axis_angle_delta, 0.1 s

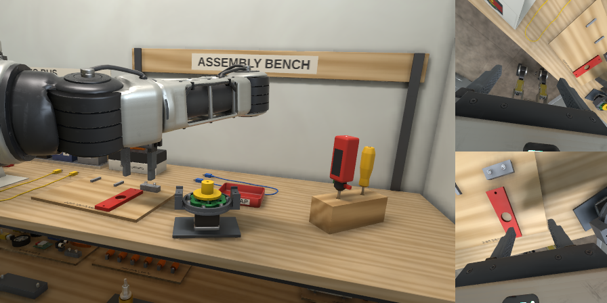R 389 -264 950, 0 0 -100, -57 -82 0, 64. L 455 98 1138, 0 0 -100, 0 -100 0, 110. Base. Camera -356 -295 1176, 94 -26 -22, -25 -97 5

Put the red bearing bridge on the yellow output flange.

right position: 2.7 2.9 -2.2; rotation: 0.29 -0.30 0.91 0.6; gripper: 6.7
left position: 0.0 0.0 0.0
base: 0.0 0.0 0.0
